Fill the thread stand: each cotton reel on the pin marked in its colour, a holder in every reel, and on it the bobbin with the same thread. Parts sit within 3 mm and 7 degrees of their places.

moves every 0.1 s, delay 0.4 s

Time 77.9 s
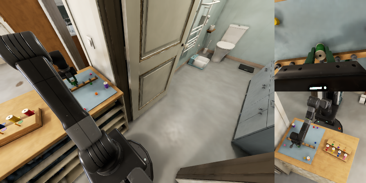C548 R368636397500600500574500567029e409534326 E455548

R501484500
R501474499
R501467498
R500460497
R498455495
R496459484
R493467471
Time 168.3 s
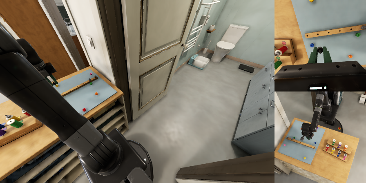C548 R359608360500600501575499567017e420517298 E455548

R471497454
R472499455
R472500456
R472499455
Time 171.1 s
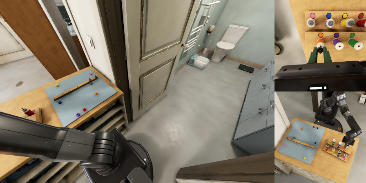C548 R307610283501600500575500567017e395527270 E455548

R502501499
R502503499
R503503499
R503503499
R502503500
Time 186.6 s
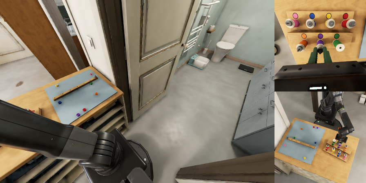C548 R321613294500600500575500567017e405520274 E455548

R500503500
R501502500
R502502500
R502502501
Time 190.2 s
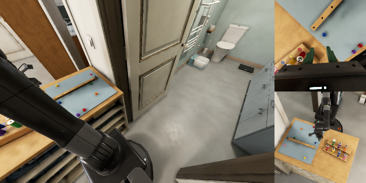C548 R356612346502600507600498502038e421514291 E455548

R524503535503517500500
R524502535503517500500
R525503535502517500500
R526503535502517500500
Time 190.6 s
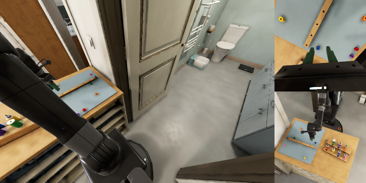C548 R366614362504600508597498476038e422516297 E455548

R527503535502517500500
R526504534502515500500
R525504535502512500500
R524503537502507500500
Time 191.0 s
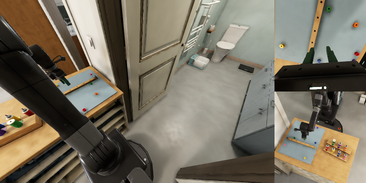C548 R377616377506599510588499452038e423517304 E455548

R525504540
R527505540
R527506539
R527507537
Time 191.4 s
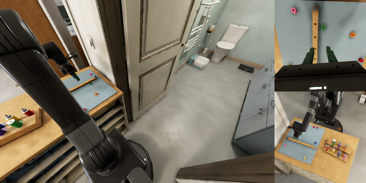C548 R387618393508599511578501437038e424521313 E455548

R526509533
R519515525
R511521517
R505522508
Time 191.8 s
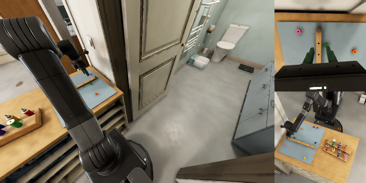C548 R399621410508599511578501437038e425526325 E455548

R502519502
R501514499
R501509499
R500504499
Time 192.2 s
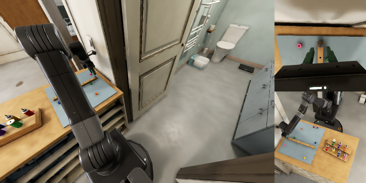C548 R405629418508599511578501437038e425531332 E455548

hold
hold
hold
hold
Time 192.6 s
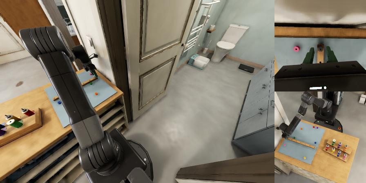C548 R405634419508599511578501437038e425532334 E455548

hold
R499499498
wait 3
R501502499
R501506498499501499500
R501507498
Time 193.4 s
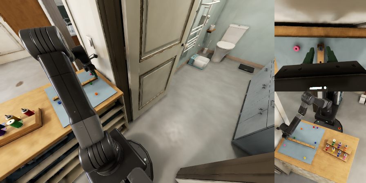C548 R404634418508599511578501437038e424532334 E455548

R501505499
hold
hold
R500499498500500500462
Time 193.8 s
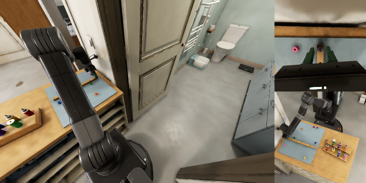C548 R405636418509599510577500436038e424533335 E455548

hold
hold
hold
hold
hold
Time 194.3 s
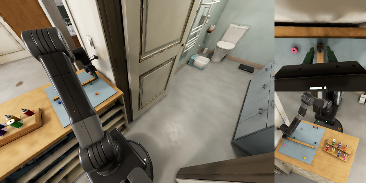C548 R405637418509599510577499436037e424534335 E455548

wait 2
R500498499
R500496499
R500493499
R500492498
R500491499
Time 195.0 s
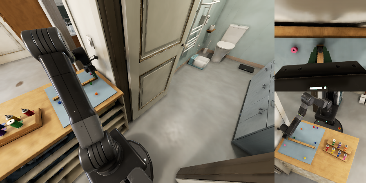C548 R405637418509599510577499436017e424534335 E455548

R500489499
R501484499
R501478497
R500470494
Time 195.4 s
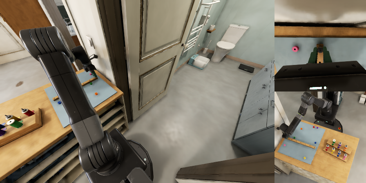C548 R405633418509599510577500436017e424532334 E455548

R497465490
R491463480
R484465470
R477473462
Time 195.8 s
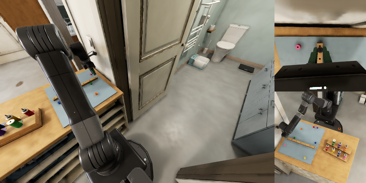C548 R405625417509599510577500436017e426529330 E455548

R474484458500499500500
R474491459500493500500
R475494462499486500500
R477496463499483500500
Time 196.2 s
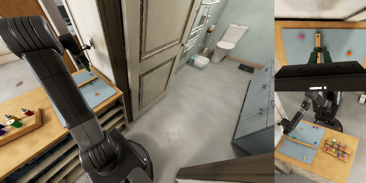C548 R398610406509599511577500436017e427522319 E455548

R478498462500482500500
R479497461500482501500
R478497462500482501500
R477497462499482500500
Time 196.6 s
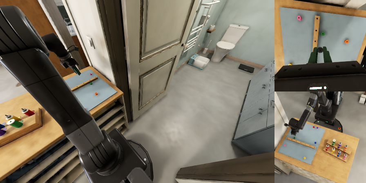C548 R387608389508599512587499451017e427517308 E455548

R476498461499482500500
R477497461500482500500
R478497462500483501500
R478497462499483501500
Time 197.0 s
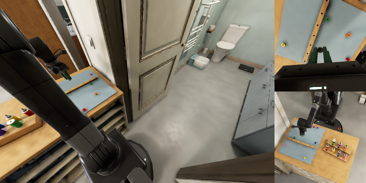C548 R377607373504599513597499476017e428514298 E455548

R477497462499482500500
R476497461500482500500
R475498461500482501500
R476499462499482501500
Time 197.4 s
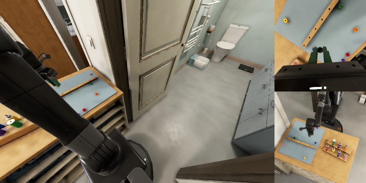C548 R367606357500599514600500502017e429512291 E455548

R477499463499483500500
R478498464500483500500
R478498465500482500500
R479498464499482500500
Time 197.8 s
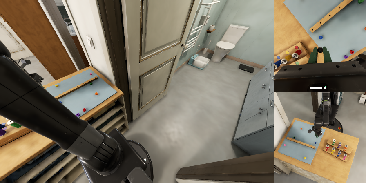C548 R357605340496599513596500529017e429511285 E455548

R480498462499483501500
R481496462500486501500
R482496465500489500500
R483500470499494500500
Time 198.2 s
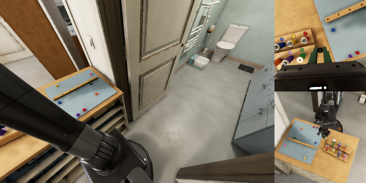C548 R347605325493599512585499553017e427511281 E455548

R485504476
R490509483
R495513488
R499512494
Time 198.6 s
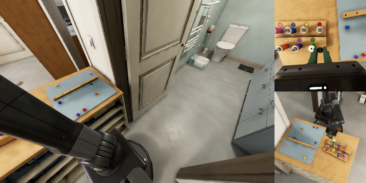C548 R338604310491599510575500566017e425511277 E455548

R501508498
R501504501
R501501501500499500500
hold
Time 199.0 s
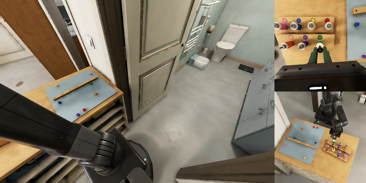C548 R335609304491599510575500566017e421513275 E455548

hold
hold
hold
R502500500
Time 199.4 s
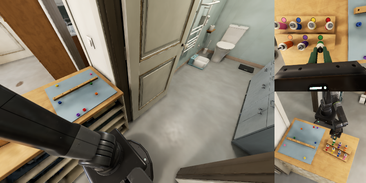C548 R335610304491599510574500567017e421513275 E455548

R503500501
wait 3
R500500499
R499502499
R499502499
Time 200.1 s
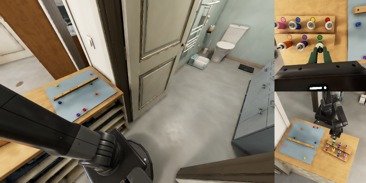C548 R336610304491599510574500567017e421513276 E455548

R500502500
R501502500
R501502500
R501502500
R501502500
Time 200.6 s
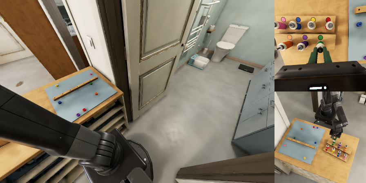C548 R335611304491599510574500567017e420513275 E455548

R502503500
R502504501
R501504501
R500503500
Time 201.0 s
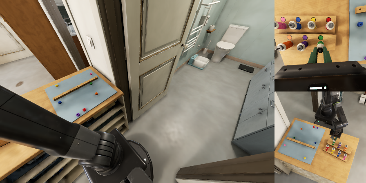C548 R335612304491599510574500567017e420513276 E455548

R501503499
R501502500
R501502500
R501502500
